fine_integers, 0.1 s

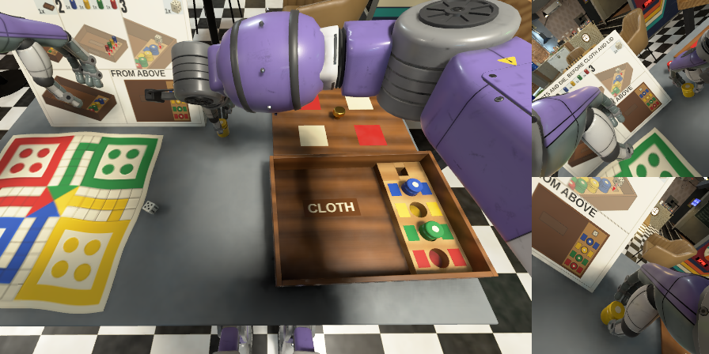R 559 115 44, 0 0 -100, 100 0 0, 34, tips 15 21 125, 24 72 125, 6 70 126, -10 40 65. L 498 328 182, 0 0 -100, -98 17 0, 39, tips 15 -20 124, 21 -74 125, 4 -74 125, -12 -75 122. Base. Head 0 60. Camera 176 0 427, 50 0 -87, 0 -100 0
55876,11454,4447,22161,22227,-10,3441,1496,2133,12454,2371,7155,12547,646,6994,12580,-1017,4033,6549,49844,32803,18174,-20198,24059,5,3949,1536,-1959,12401,2098,-7399,12528,410,-7419,12516,-1241,-7500,12169,0,0,0,16,10482

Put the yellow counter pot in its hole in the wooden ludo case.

55799,11461,3862,22125,22247,14,2575,1496,2583,12454,2370,6652,12547,646,6393,12580,-1021,4068,6507,49821,32815,18186,-20197,24060,4,4001,1548,-1934,12403,2094,-7469,12534,413,-7437,12521,-1244,-7450,12165,-9,12,-1,16,10478
